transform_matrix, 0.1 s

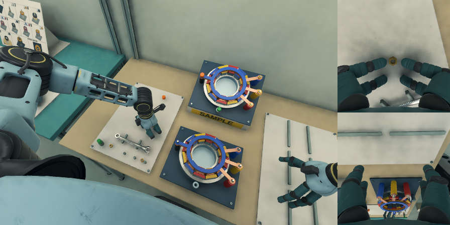R 350 -291 987, 0 26 -97, -100 1 0, 112, tips 19 -66 132, 19 66 131, -19 66 131, -19 -66 131. L 397 236 878, 0 0 -100, -52 -85 0, 22, tips 19 19 108, 19 -19 108, -19 -19 108, -19 19 108. Base. Camera 117 25 1528, 51 21 -83, 38 -93 0
right matrix: -0.010 -1.000 0.002 0.350 -0.967 0.010 0.256 -0.291 -0.256 0.001 -0.967 0.987; gripper: 0.112; thumb: 0.019 -0.066 0.132; index: 0.019 0.066 0.131; middle: -0.019 0.066 0.131; ring: -0.019 -0.066 0.131
left matrix: 0.853 -0.521 0.001 0.397 -0.521 -0.853 0.002 0.236 0.000 -0.002 -1.000 0.878; gripper: 0.022; thumb: 0.019 0.019 0.108; index: 0.019 -0.019 0.108; middle: -0.019 -0.019 0.108; ring: -0.019 0.019 0.108
base: 0.000 0.000 0.000

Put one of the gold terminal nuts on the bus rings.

right matrix: -0.010 -1.000 0.001 0.350 -0.967 0.010 0.256 -0.290 -0.256 0.002 -0.967 0.987; index: 0.019 0.066 0.132; middle: -0.019 0.066 0.132; ring: -0.019 -0.067 0.131
left matrix: 0.853 -0.521 -0.002 0.398 -0.521 -0.853 0.001 0.236 -0.002 0.000 -1.000 0.873; gripper: 0.023; thumb: 0.019 0.019 0.110; index: 0.019 -0.020 0.110; middle: -0.019 -0.019 0.110; ring: -0.019 0.020 0.110
